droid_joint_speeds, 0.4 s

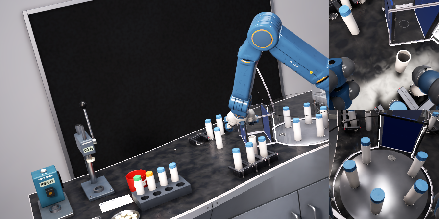R joints 26 40 5 100 48 59 -50, 494 -161 196, 15 88 -45, 99 -15 5, 115, tips 0 -72 116, 15 70 117, -15 70 117. L joints 50 19 11 127 85 26 -62, 440 339 180, 67 -32 -67, -44 -90 -1, 58, tips 0 41 116, 15 -40 117, -15 -40 117. Torso joints 305. Camera -1040 1149 817, 91 -30 -29, -37 -91 -20

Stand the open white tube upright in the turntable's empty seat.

[0.00, 0.00, 0.00, 0.01, 0.00, 0.00, 0.00, 0.00, 0.000, 0.000, 0.000, 0.000, 0.000, 0.000, 0.000, 0.000, 0.000, -0.63, 0.23, -0.11, 0.01, 1.12, -0.72, -0.62, 0.62, 0.000, -0.010, -0.006, 0.000, 0.008, -0.003, 0.000, 0.008, -0.003, 0.000]
